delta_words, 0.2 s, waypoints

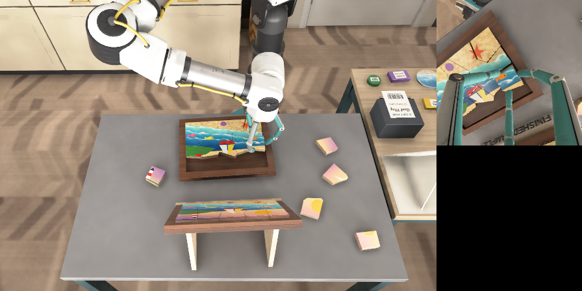R 107 864 597, 0 100 0, 49 0 -87, 43, tips 0 -28 199, 22 13 199, -26 14 199. Base. Camera 1734, -1 83 56, 100 2 0

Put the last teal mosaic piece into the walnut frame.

R right 5 down 2 ccw 1 close 15t500506499i497498499m507494498 B500500500
